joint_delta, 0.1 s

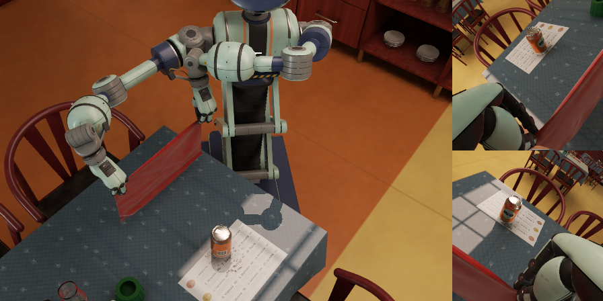R joints 78 59 -48 63 90 -94 -42, 584 -486 218, -11 -9 -99, 69 71 -15, 0, tips 16 38 126, 26 47 124, 8 49 126, -10 43 56. L joints 114 -21 -88 89 97 -99 136, 315 -220 219, -23 -12 -96, -86 -44 26, 0, tips 17 -46 122, 24 -56 126, 4 -47 122, -10 -43 55. Torso joints 293. Camera 1411 -251 1384, -63 7 -78, 10 99 1

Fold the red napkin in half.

R547438448449425451507500t502531486i493489495m496488492r500500500 L467540500516510519505501t502482491i497515494m501505497r500500500
